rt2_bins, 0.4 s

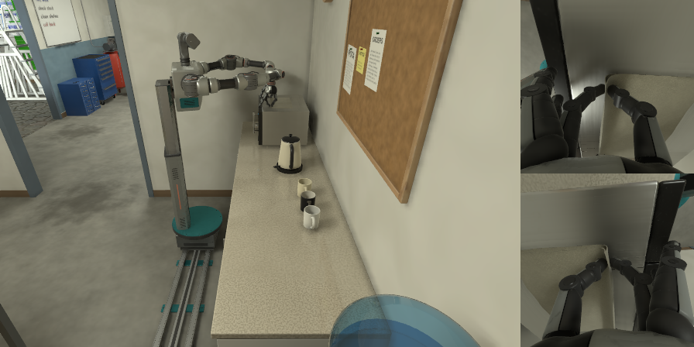R 659 32 1215, 0 0 -100, -97 23 0, 0, tips 0 -8 146, 23 86 142, 0 9 148, -23 78 145. L 718 277 1216, 0 0 -100, 97 -23 0, 0, tips 0 9 146, 23 -78 145, 0 -8 148, -23 -78 145. Base. Camera 23 -2213 1877, 21 85 -48, 97 -24 0

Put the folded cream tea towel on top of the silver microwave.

0 125 129 129 128 128 128 136 128 81 140 128 136 121 128 183 149 128 144 119 124 128 129 128 128 128 140 128 173 140 128 110 117 128 72 149 128 111 117 128 128 128
